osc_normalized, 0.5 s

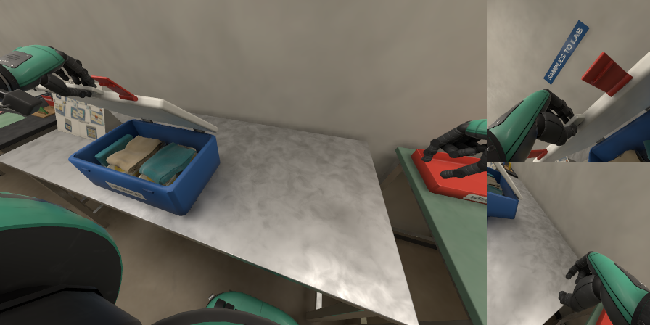R 480 -267 1091, 9 17 -98, 80 57 17, 14, tips 15 26 125, 15 68 126, 7 43 74, -10 40 66, -22 39 60. L 369 532 1210, 63 31 -71, -75 0 -66, 6, tips 15 -34 124, 21 -55 126, 4 -56 124, -13 -55 121, -28 -53 109. Base. Head 20 40. Camera 115 30 1344, 67 26 -70, 34 -94 -3

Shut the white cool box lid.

[0.000, 0.000, 0.000, 0.000, 0.000, 0.000, 0.70, 0.000, 0.000, 0.000, 0.000, 0.000, 0.000, 0.000, 0.000, 0.000, 0.000, 0.000, 0.000, 0.000, 0.000, 0.000, -0.224, 0.001, -0.267, 0.000, -0.136, -0.004, 0.99, 0.000, 0.000, 0.000, 0.000, 0.000, 0.000, 0.000, 0.006, 0.002, 0.000, 0.000, 0.000, 0.000, 0.000, 0.000, 0.000, 0.000, 0.000, 0.000, 0.000]
